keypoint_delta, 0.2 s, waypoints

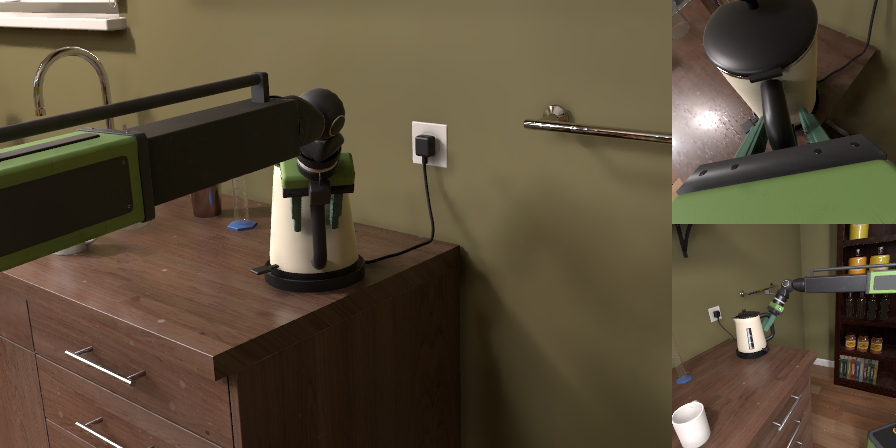R -53 419 1409, -8 80 60, 99 0 12, 50. Camera 1456, -1 29 96, 100 5 0

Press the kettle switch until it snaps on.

R501500498
